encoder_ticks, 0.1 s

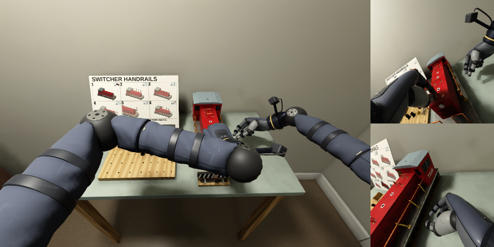R joints 62 51 -67 69 -62 56 -165, 614 -240 888, -30 75 -59, 95 14 -29, 4, tips 15 32 125, 16 60 125, 6 43 74, -10 40 66, -21 39 59. L joints 86 -4 -94 105 28 -110 108, 489 -117 979, 41 1 -91, -91 -14 -40, 0, tips 15 -44 124, 17 -52 125, 6 -44 67, -10 -41 59, -21 -40 54. Torso joints 654. Base. Camera 134 -2 1374, 76 -2 -65, -2 -100 0
2755,2631,1286,2830,1342,2688,175,4,15,32,125,16,60,125,6,43,74,-10,40,66,-21,39,59,3027,2001,977,3240,2364,795,3282,0,15,-44,124,17,-52,125,6,-44,67,-10,-41,59,-21,-40,54,654,0,0,2048

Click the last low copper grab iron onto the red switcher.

2755,2631,1286,2830,1341,2689,175,4,15,32,124,15,60,125,6,44,74,-10,40,67,-21,39,59,3030,2000,983,3239,2368,792,3278,0,16,-47,123,17,-47,124,6,-44,67,-10,-42,59,-21,-40,54,654,0,0,2048
